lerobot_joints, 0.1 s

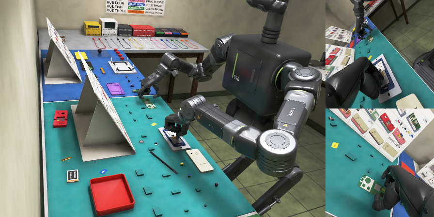R joints -15 44 16 135 39 -79 20, 341 -344 24, 0 0 -100, 100 3 0, 30, tips 16 16 107, 16 78 108, 6 44 74, -10 40 66, -22 39 59. L joints 72 37 -86 115 80 -53 -15, 345 7 31, -1 0 -100, 0 100 0, 0, tips 21 -44 80, 17 -47 124, 6 -43 75, -10 -40 66, -22 -39 60. Torso joints 280. Base. Camera 815 792 634, -39 -79 -47, -92 38 12
{"right_j1.pos": -15.1, "right_j2.pos": 44.3, "right_j3.pos": 15.7, "right_j4.pos": 134.9, "right_j5.pos": 39.2, "right_j6.pos": -78.8, "right_j7.pos": 19.9, "right_grip.pos": 31, "right_thumb_x.pos": 15.8, "right_thumb_y.pos": 16.2, "right_thumb_z.pos": 107.0, "right_index_x.pos": 15.9, "right_index_y.pos": 78.4, "right_index_z.pos": 107.9, "right_middle_x.pos": 6.1, "right_middle_y.pos": 43.6, "right_middle_z.pos": 74.5, "right_ring_x.pos": -9.6, "right_ring_y.pos": 40.5, "right_ring_z.pos": 66.1, "right_little_x.pos": -21.5, "right_little_y.pos": 39.3, "right_little_z.pos": 59.4, "left_j1.pos": 71.7, "left_j2.pos": 37.1, "left_j3.pos": -86.4, "left_j4.pos": 115.3, "left_j5.pos": 80.3, "left_j6.pos": -52.7, "left_j7.pos": -15.3, "left_grip.pos": 0, "left_thumb_x.pos": 21.4, "left_thumb_y.pos": -43.7, "left_thumb_z.pos": 80.3, "left_index_x.pos": 17.4, "left_index_y.pos": -46.7, "left_index_z.pos": 124.2, "left_middle_x.pos": 6.0, "left_middle_y.pos": -43.5, "left_middle_z.pos": 74.7, "left_ring_x.pos": -9.9, "left_ring_y.pos": -40.2, "left_ring_z.pos": 66.2, "left_little_x.pos": -22.5, "left_little_y.pos": -38.9, "left_little_z.pos": 59.7, "t1.pos": 280.4, "forward.pos": 0.0, "left.pos": 0.0, "turn_left.pos": 0.0}

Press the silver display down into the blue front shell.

{"right_j1.pos": -15.1, "right_j2.pos": 44.3, "right_j3.pos": 15.7, "right_j4.pos": 134.9, "right_j5.pos": 39.2, "right_j6.pos": -78.8, "right_j7.pos": 19.9, "right_grip.pos": 31, "right_thumb_x.pos": 15.9, "right_thumb_y.pos": 16.1, "right_thumb_z.pos": 107.0, "right_index_x.pos": 15.9, "right_index_y.pos": 78.5, "right_index_z.pos": 107.8, "right_middle_x.pos": 6.1, "right_middle_y.pos": 43.7, "right_middle_z.pos": 74.6, "right_ring_x.pos": -9.7, "right_ring_y.pos": 40.4, "right_ring_z.pos": 66.5, "right_little_x.pos": -20.9, "right_little_y.pos": 39.4, "right_little_z.pos": 59.7, "left_j1.pos": 71.6, "left_j2.pos": 37.1, "left_j3.pos": -86.5, "left_j4.pos": 115.3, "left_j5.pos": 80.1, "left_j6.pos": -52.6, "left_j7.pos": -15.4, "left_grip.pos": 0, "left_thumb_x.pos": 21.1, "left_thumb_y.pos": -44.3, "left_thumb_z.pos": 79.8, "left_index_x.pos": 17.4, "left_index_y.pos": -48.3, "left_index_z.pos": 124.6, "left_middle_x.pos": 6.0, "left_middle_y.pos": -43.2, "left_middle_z.pos": 74.7, "left_ring_x.pos": -10.1, "left_ring_y.pos": -40.4, "left_ring_z.pos": 66.1, "left_little_x.pos": -22.2, "left_little_y.pos": -39.1, "left_little_z.pos": 60.2, "t1.pos": 280.4, "forward.pos": 0.0, "left.pos": 0.0, "turn_left.pos": 0.0}
